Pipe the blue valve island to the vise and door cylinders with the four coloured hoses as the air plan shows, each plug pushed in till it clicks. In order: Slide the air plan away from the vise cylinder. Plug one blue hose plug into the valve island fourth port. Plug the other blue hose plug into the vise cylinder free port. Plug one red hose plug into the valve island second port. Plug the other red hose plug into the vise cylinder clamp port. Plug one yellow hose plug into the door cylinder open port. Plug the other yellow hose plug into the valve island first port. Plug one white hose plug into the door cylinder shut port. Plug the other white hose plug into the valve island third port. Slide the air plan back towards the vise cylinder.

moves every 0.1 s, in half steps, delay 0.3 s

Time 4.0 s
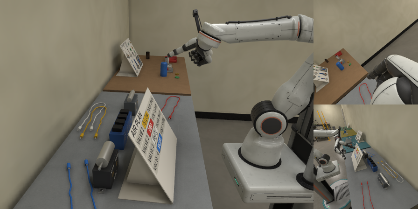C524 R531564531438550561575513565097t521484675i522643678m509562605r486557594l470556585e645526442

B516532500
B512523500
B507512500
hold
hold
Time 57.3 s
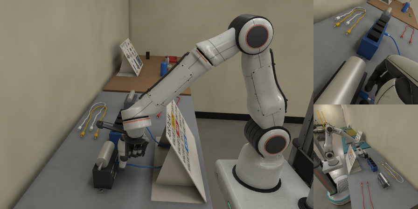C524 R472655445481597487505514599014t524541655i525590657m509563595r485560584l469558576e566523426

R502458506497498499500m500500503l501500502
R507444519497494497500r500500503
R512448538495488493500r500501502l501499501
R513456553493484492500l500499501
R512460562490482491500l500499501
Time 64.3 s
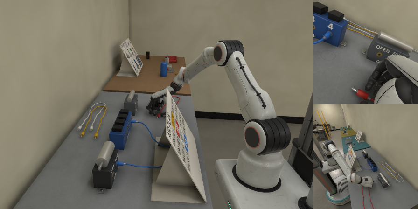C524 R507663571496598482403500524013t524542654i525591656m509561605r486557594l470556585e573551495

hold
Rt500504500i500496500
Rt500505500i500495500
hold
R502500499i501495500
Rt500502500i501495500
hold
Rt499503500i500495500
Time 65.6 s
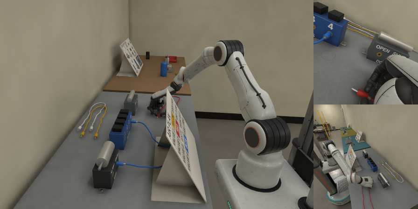C524 R507663571496598482403500524001t524549655i526582657m509561605r486557594l470556585e573551495

Rm500500495r500500496l501501496
Rt501506498i501494498m500500495r500500496l501501496
Rr500500496
Rm500500496r500501496l500501497
Rm500500496r500501496l500501497
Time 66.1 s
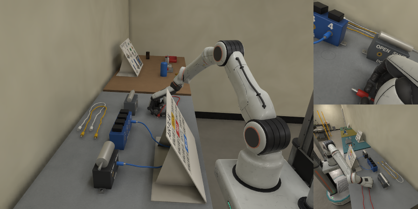C524 R508663571496598482403500524000t525550654i526581656m509562600r486557589l470556580e573551495

R499490496t501510496i502491495m500500496r499501496l500501497
R497468492499504498500t502518492i503484491m500501497r499501497l500501498
R493448488498510494500t503524488i504478486m500501497r499502498l500501498
R487446475494516489500m500501497r500502498
R481454466493522486500i504477486m500501498r500502498l500501498
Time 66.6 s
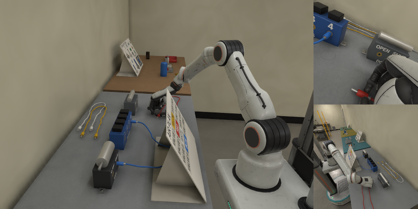C524 R507662571496598482403500524000t525551654i527580656m509562593r486558583l470558575e574549493

R479458461493526486500m500501498r500502498
R479458459493528486500
R479462459493528486500
R480462456493526488500
R482464456496526489500
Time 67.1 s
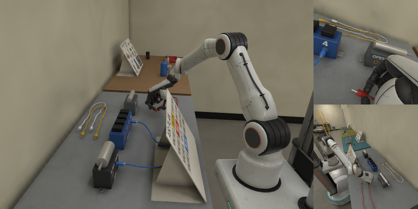C524 R504650564501597477409511540000t524552653i527580656m509564590r486561580l469560573e572541485

R481468454496528489500
R480472452497528491500
R480476450497526491500
R482482451498526490500
R483486449497528491500
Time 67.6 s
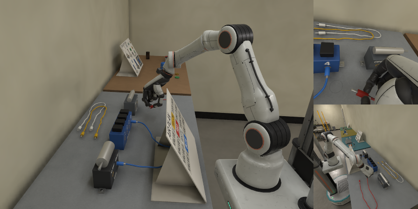C524 R498640551505595469427524564000t524552653i527580656m509564589r486561580l469560572e571531470

R483488447497528492500
R483492447500526494500
R484496446500526494500
R486498445498528494500
R487500447499528496500
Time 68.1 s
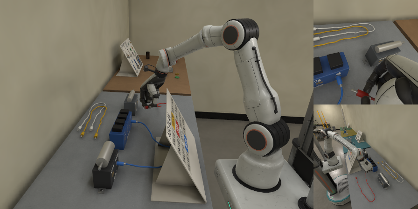C524 R493637539504594466446530578000t524552653i527580656m509564589r486561580l469560572e571527462

R487504447501526497500
R486508445501526497500
R489514447499528498500
R490518448500528500500t505522489
R490524450501526502500
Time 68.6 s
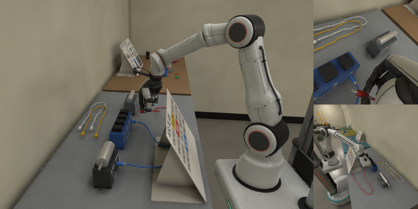C524 R489637525498594466470532590000t524552653i527580656m509564589r486561580l469560572e572524453

R492528450501526504500
R494532453501524504500
R493532458499522504500
R496534465499518504500
R499538479499512503500
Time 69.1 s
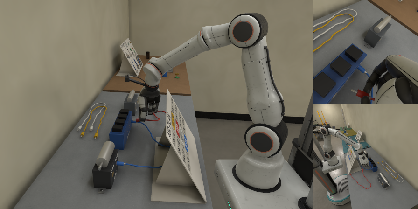C524 R485643511488594468494531595000t524552653i527580656m509564589r486561580l469560572e573522447

R500538489
R501522496
R501504497501500502500
hold
hold
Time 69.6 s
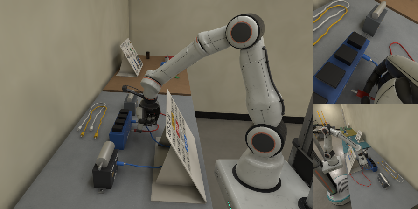C524 R483653504482594470506531595000t524552653i527580656m509564589r486561580l469560572e569523446

hold
hold
R503500501
R503500501500502500500t506523489
hold
hold
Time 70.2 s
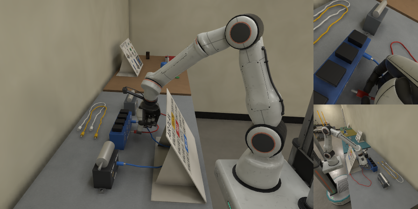C524 R483654504481594471506531595000t524552653i527580656m509564589r486561580l469560572e569523446

hold
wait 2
R491502499500506494500t506521490i504479487
R482504498500512489500t505517492i503482489
R486504497501510491500t505515493i503484491
Rt504514494i503485492
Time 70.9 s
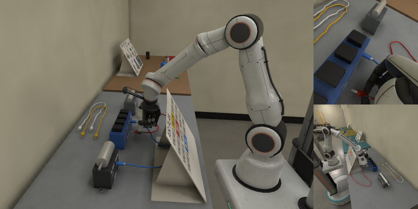C524 R484654504481594471507531595000t524552654i527580656m509564589r486561580l469560572e569523446

Rt503513495i503486493
Rt502512495i502487493
hold
Rt502511495i502488493
hold
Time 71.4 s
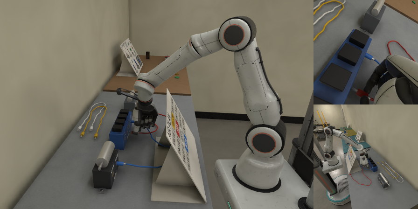C524 R481655504484595472514530594000t526551654i526580657m509564589r486561580l469560572e565525447

hold
hold
R500494494t502510496
R500490489i502489494
hold
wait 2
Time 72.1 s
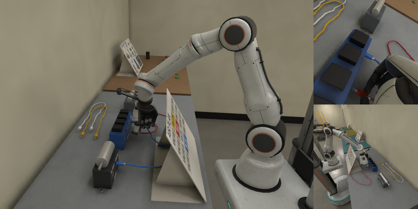C524 R481654503484595472514530594000t526551654i526580657m509564589r486561580l469560572e565525447

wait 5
R499498498
R496498499
R494498500
R494498500
R494500500
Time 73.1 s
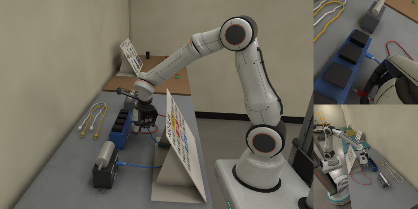C524 R481654502484595472514530594000t526551654i526580657m509564589r486561580l469560572e565525447

R494500500
hold
hold
hold
R501502502t503516492i504483489m500500501l501499501
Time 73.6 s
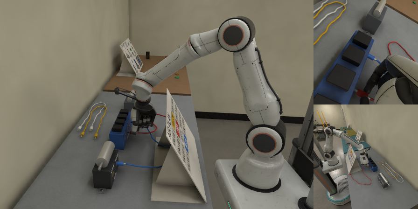C524 R479654503484595472514530594000t526551654i526580657m509564589r486561580l469560572e564526447

R499504503t503523488i505477485
R496502501
R491498499t504523488i504477485
R486496497m500500499l500501499
R482496496
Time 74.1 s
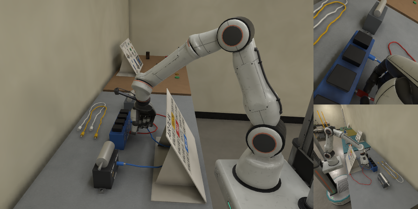C524 R478655503484595472514530594000t525552654i527579656m509564590r486561580l469559573e563526448

R482496496
R480494497
R480498497
R480502497t504523488i505477486
hold
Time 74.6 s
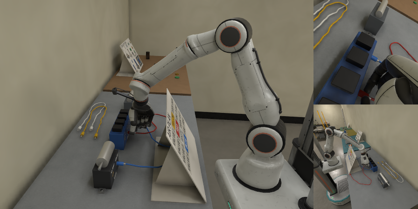C524 R476654503484595472515531594000t524552654i526580656m509564589r486561580l469560572e562527448

R488496496500498500500
hold
hold
hold
R497498499
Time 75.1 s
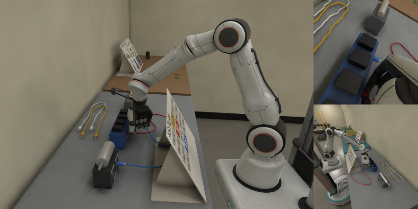C524 R475655503484594472515531594000t523553653i526580656m509564589r486561580l469560572e561527448

R504498501
R506500500
Rt503518491i504482490
R502500499t500506497i501493497
Rt499500500i500501500
Rt500499500
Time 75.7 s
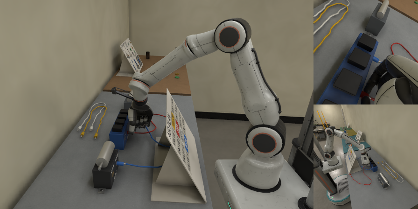C524 R475655503483594472514531594000t524552654i526580656m509564589r486561580l469560572e561527448

Rt500499500i500502500
Rt500498500i500502500
Rt500495500i499506499m500499503r500499502l500499502
Rt500489502i498510500m500499508r500500505l501496504
Rt501491500i499508500m500497510r500499506l502495506
Rt501497500i500504500m500499510r500499504l501499505
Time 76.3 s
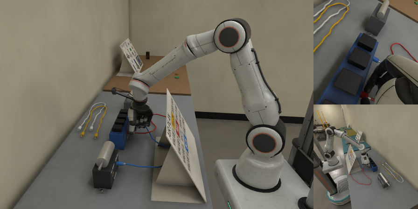C524 R475655503484595472514531594004t523549654i526583657m509564589r486561580l469560572e561527448

Rm499500508r500496506l501500504
R502490499r500497506l500500502
R503468501500498500500m500500503r500498506l500500502
R507450506497494499500l500500502
R514452514496484499500m500500501r500500502l501500502
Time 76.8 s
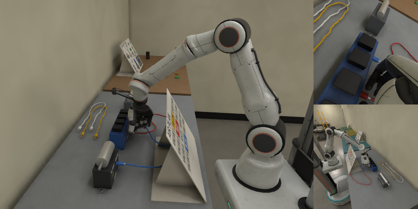C524 R475655503484595472514531594015t524541655i525592656m509561602r486559587l469556579e561527448

R521464522493478498500l501500502
R526470525493474498500r500500501l501500503
R529470526491472499500
R530476525491474499500
R532478529492474501500
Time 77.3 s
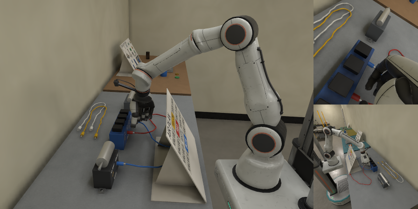C524 R478645506488594467505533594014t524541655i525592656m509561605r486557593l470556582e566525448

R534482528494472502500
R535484526494472502500
R537488525494472502500
R539490526494474502500
R541492525492474503500
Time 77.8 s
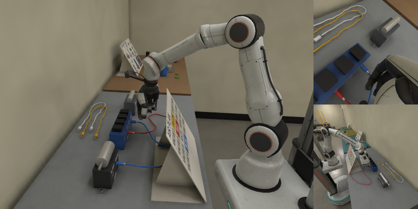C524 R487639513497591459480540589014t524541655i525592656m509561605r486557594l470556585e571524450

R541494523493472505500
R542496523495472504500
R544496520496472506500
R545498520494472507500
R547500519495472508500
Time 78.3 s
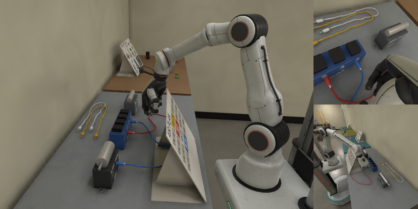C524 R498636519506589454456544578014t524541655i525592656m509561605r486557594l470556585e575524454

R549500516496472508500
R549502512496472508500
R550502507495470510500
R553504504496470512500
R555504499496470512500
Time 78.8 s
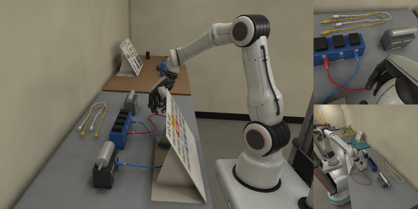C524 R512636525514587453432542560014t524541655i525592656m509561605r486557594l470556585e579524459

R554506497496470512500
R553508493497470514500
R556510490497470516500
R555512488497470516500
R553516487497470516500
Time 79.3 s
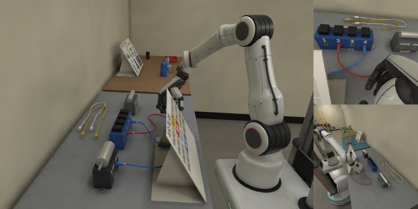C524 R526638526516588455413534536014t524541655i525592656m509561605r486557594l470556585e583525463

R550524484497470516500
R548528485498470518500
R548532485499468520500
R545534483501470519500
R539534484500474517500
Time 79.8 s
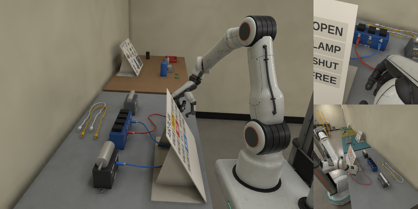C524 R538642523514590459403520512014t524541655i525592656m509561605r486557594l470556585e587526465

R530534483499478515500
R517540483499484509500
R503538486499492504500
R497524492
hold
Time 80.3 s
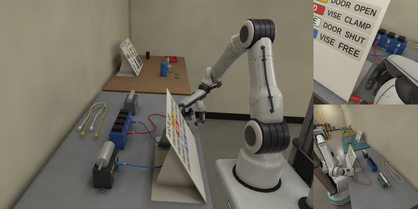C524 R549651519507593463401502486014t524541655i525592656m509561605r486557594l470556585e590529473

hold
hold
R499502496
R496506495500498500500
R495508493
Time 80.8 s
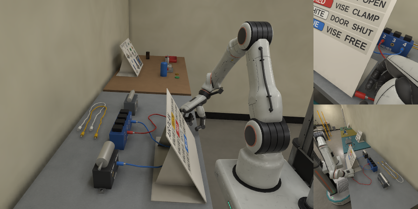C524 R549657518506593463401500483014t524541655i525592656m509561605r486557594l470556585e589531476

R493508494500498500500
R493508494502498499500
R496508495502496499500
R496508495500496500500
R496508495500496500500
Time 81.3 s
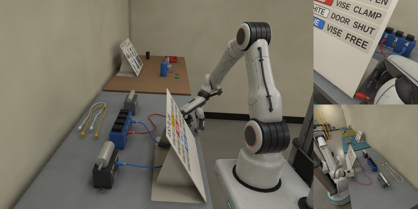C524 R548659517507593463402500481014t524541655i525592656m509561605r486557594l470556585e589531477

R496510495
R497510497500498500500
R499508496
R499504498
R499504498
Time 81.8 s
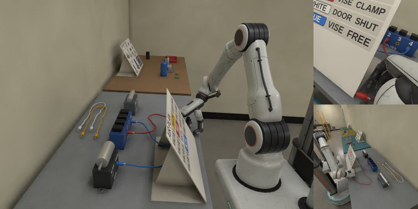C524 R547662516508593463402500478014t524541655i525592656m509561605r486557594l470556585e587533479

R499504498
R499504498
R499498498i499499500
Ri499499501
hold
hold
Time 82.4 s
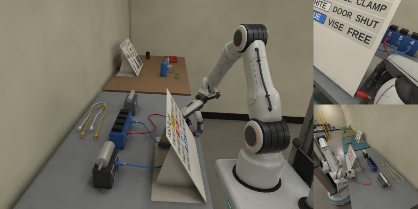C524 R547663516508593463402500478014t525542654i525592656m509561605r486557594l470556585e587533479

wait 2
R501500497t500504500i501495500
Rt500505500
Ri501495500
R500500500t500503500i500495500
Ri500495500
Rt500502500i500495500
